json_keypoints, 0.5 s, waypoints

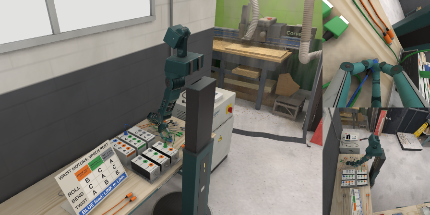R 243 -160 25, -80 17 -58, -11 91 41, 6, tips 0 -17 151, -1 0 147, -15 8 151. Base. Camera -778 1187 1252, 56 -68 -48, -78 -63 -2
{"arm": {"points": [339.0, -179.8, 93.7, 244.3, -171.6, 19.3, 241.6, -148.0, 30.0], "thumb": [0.0, -16.6, 151.4], "index": [-0.5, -0.3, 147.4], "middle": [-14.6, 8.4, 151.4]}, "base": [0.0, 0.0, 0.000]}

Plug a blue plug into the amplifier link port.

{"arm": {"points": [338.6, -179.3, 119.5, 244.1, -168.9, 45.6, 241.8, -150.7, 53.7], "thumb": [0.0, -2.5, 144.3], "index": [-8.4, -4.3, 141.6], "middle": [4.4, -3.6, 139.4]}, "base": [0.8, 0.0, 0.000]}
